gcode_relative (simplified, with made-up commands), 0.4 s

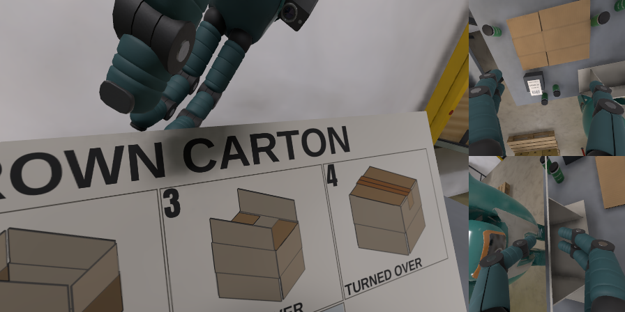R 290 40 1058, -54 49 -68, 84 24 -49, 32, tips 0 -25 145, 12 25 146, -12 25 146. L 384 473 1210, 1 0 -100, 0 -100 0, 126, tips 0 75 145, 12 -74 147, -12 -74 147. Base. Head 0 26. Camera 200 0 1071, 90 0 -44, 0 -100 0

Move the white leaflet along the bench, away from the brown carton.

T1 G91 G1 X-15.9 Y-3.8 Z-28.5 A0.0 B0.0 C0.0 S33.4
T1 M100 (thumb) 0.0 -6.0 1.7
T1 M100 (index) 0.0 3.2 1.8
T1 M100 (middle) 0.0 3.2 1.8
